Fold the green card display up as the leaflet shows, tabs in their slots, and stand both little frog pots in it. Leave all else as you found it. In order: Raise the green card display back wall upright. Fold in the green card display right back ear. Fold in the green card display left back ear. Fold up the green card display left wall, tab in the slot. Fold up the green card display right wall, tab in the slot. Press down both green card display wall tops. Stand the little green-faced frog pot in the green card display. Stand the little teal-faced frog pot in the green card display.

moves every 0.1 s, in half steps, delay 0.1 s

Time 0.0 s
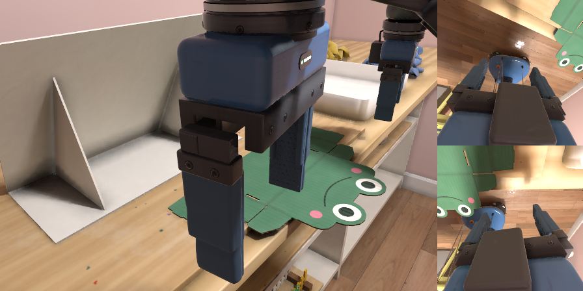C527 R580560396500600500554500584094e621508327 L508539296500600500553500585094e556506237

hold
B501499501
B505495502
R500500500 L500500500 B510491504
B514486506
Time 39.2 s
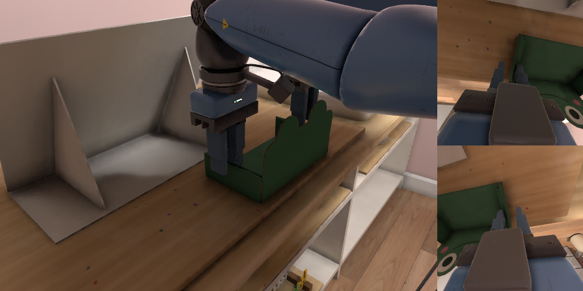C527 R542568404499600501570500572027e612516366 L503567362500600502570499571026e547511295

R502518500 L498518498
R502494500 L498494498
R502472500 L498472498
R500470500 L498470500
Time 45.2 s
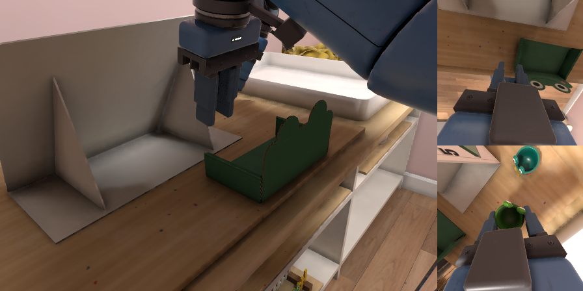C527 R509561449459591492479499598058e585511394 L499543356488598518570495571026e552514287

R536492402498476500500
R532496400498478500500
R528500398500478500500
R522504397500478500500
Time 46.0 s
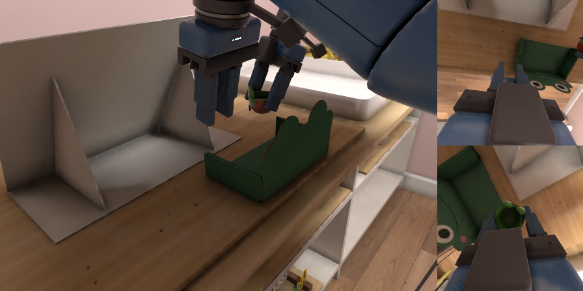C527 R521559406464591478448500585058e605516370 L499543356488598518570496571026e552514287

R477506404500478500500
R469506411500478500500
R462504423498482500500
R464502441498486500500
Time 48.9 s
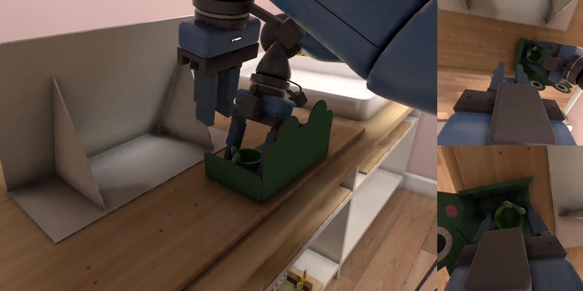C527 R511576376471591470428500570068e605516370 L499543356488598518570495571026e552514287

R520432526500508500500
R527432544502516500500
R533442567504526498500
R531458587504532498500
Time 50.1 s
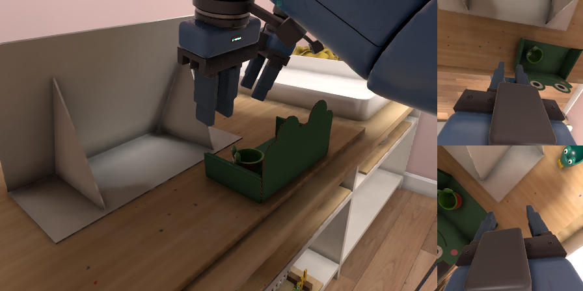C527 R516557425456590495480496598068e600516375 L499543356488598518570495571026e552514287

R439518590499536510500
R429516583499536510500
R420514574499536512500
R417512564499532512500
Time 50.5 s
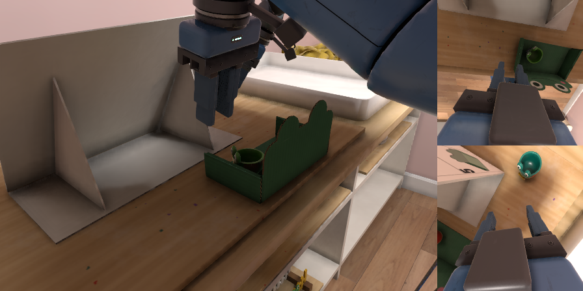C527 R503561445451587506507496600068e589514386 L499543356488598518570496571026e552514287

R418508554499530512500
R429504543499526510500
R446502528499518508500
R465502515500510506500
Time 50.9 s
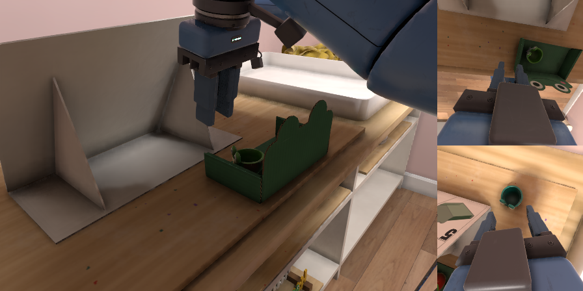C527 R486563457447583517529499596068e577508395 L499543356488598518570496571026e552514287

R485500507
hold
R500498500
hold
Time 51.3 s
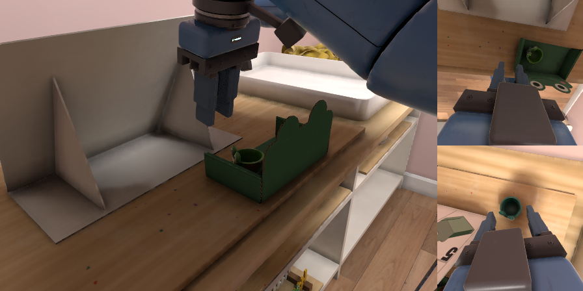C527 R481564459446582519533500594068e574506397 L499543356488598518570496571026e552514287

hold
R492518503500500500514
R481536507
R479544508
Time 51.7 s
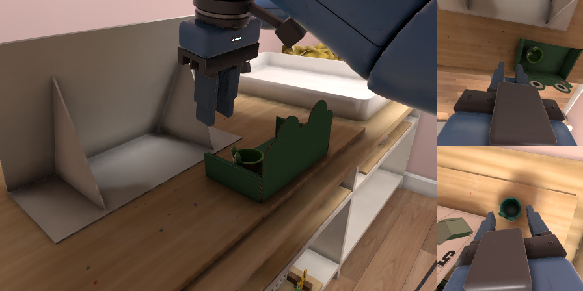C527 R480567460446582519533500594071e573506397 L499543356488598518570496571026e552514287

R479542508
R481536507
R486526505
R494514502
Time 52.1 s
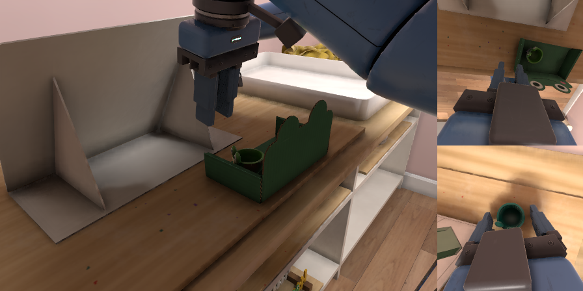C527 R475575461446582519533500594082e567501402 L499543356488598518570496571026e552514287

hold
hold
hold
hold
R500500500502500500470
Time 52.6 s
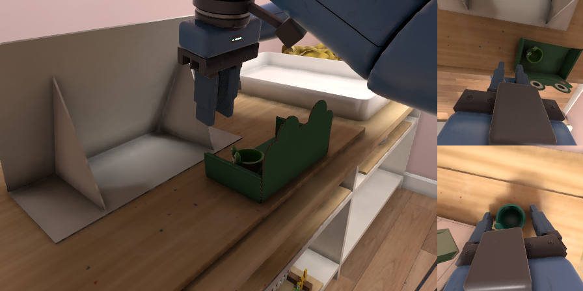C527 R475576461446582519533500594082e565500403 L499543356488598518570496571026e552514287

hold
hold
hold
hold
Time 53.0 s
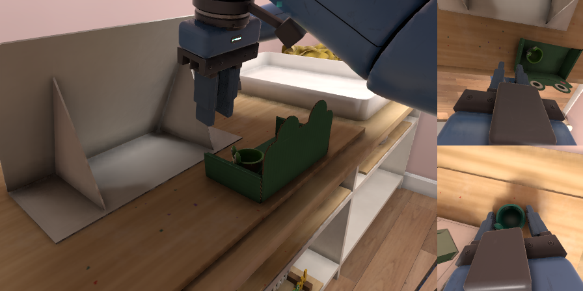C527 R475577461446582519533500594060e565500403 L499543356488598518570495571026e552514287

hold
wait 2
R500478500
R506456498500498500500
R525440486498486500500
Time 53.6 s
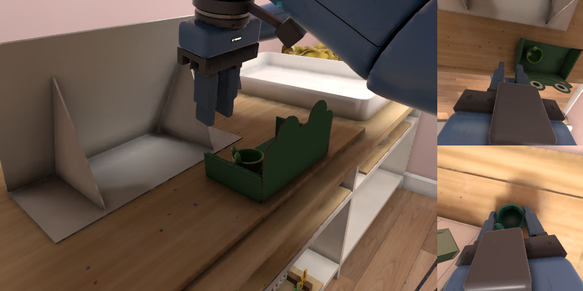C527 R475575461445582519533500594058e566501402 L499543356488598518570496571026e552514287

R546434473500472500500
R561438461500466500500
R572450447498464500500
R577466440498462500500
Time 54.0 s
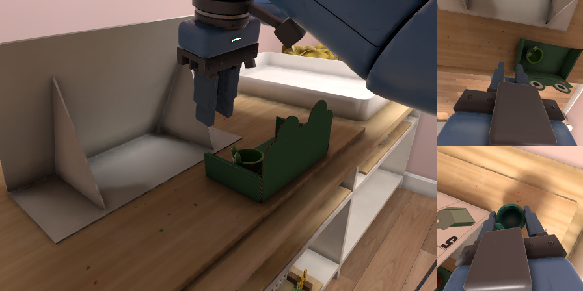C527 R484561456443582510517499599058e576507397 L499543356489598518570495571026e552514287

R577478434500462500500
R576486428500464500500
R574494423498464500500
R570500419498462500500
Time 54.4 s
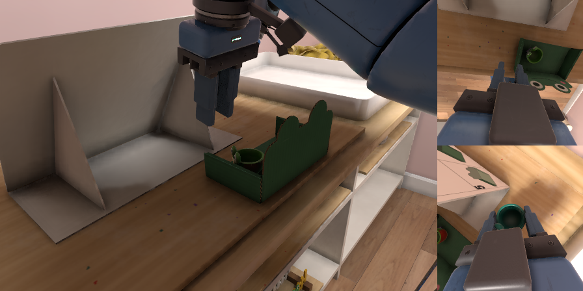C527 R501555442443582494489499599058e589513387 L499543356489598518570495571026e552514287

R567504415500462500500
R561508410500464500500
R553512406498464500500
R546514403498462500500
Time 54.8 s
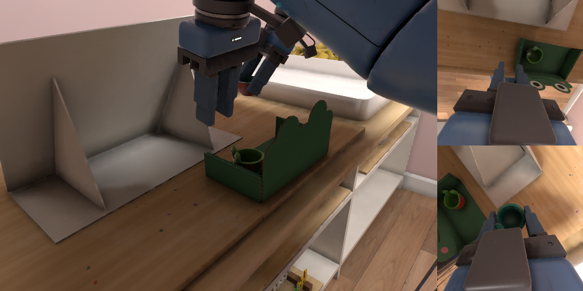C527 R516556424446582479463499593058e600516376 L499543356488598518570496571026e552514287

R540516401500462500500
R527516404498466500500
R517516409498468500500
R508512428500476500500
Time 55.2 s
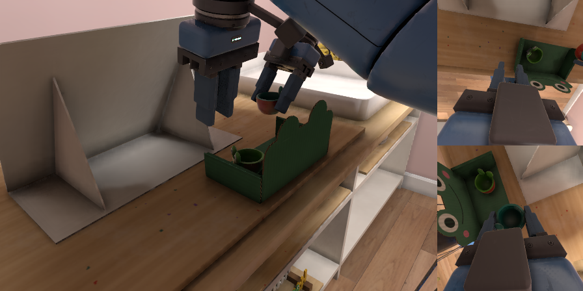C527 R525559402454582465439499579058e608516367 L499543356488598518570496571026e552514287

R504508452500484500500
R502502476498490500500
R501500492
hold
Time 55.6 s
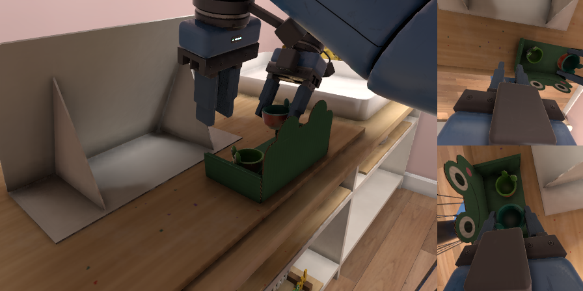C527 R526561391460582459429500570058e612516365 L499543356488598518570496571026e552514287

hold
R502516498
R502532498
R502544498
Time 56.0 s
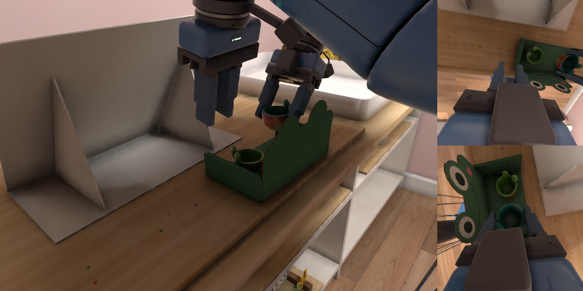C527 R526562391460582459428500570058e612516365 L499543356488598518570496571026e552514287

R502548500
R502542500
R500530500
R500522500
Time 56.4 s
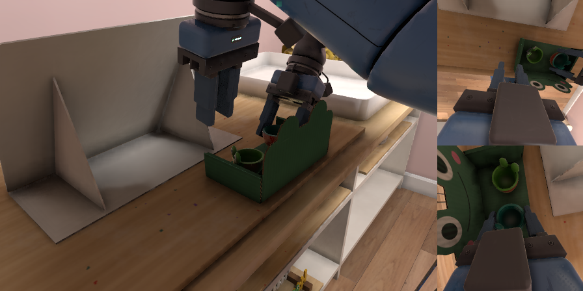C527 R526572390460582458428500570058e612516365 L499543356488598518570496571026e552514287

R500516500
hold
R500502500
hold
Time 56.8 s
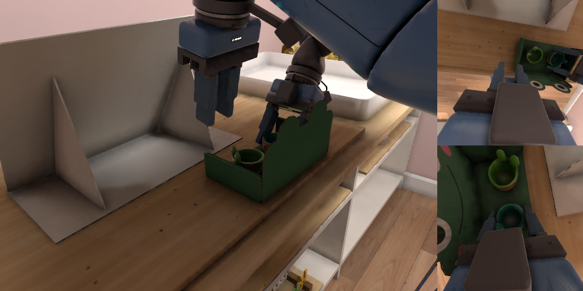C527 R526576390460582459428500570058e611516365 L499543356488598518570496571026e552514287

hold
R500500500500500500514
R500500500500500500510
hold
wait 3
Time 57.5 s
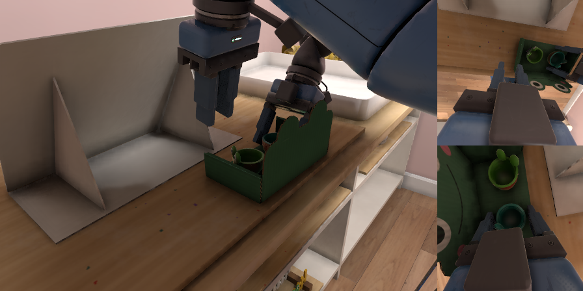C527 R526576390460582459428500570072e611516365 L499543356488598518570496571026e552514287

R504490502
R509472509
R515454513
R519436519
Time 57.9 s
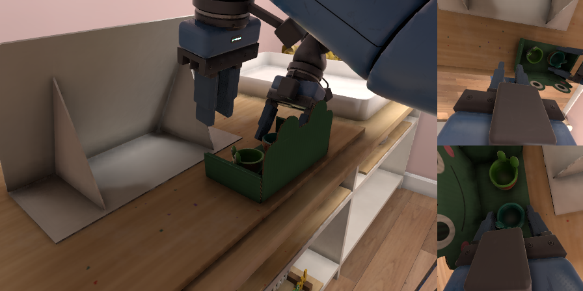C527 R527573391460582459428500570068e612516365 L499543356488598518570495571026e552514287

R509422519
R491412515
R477412510500500498500
R473418508
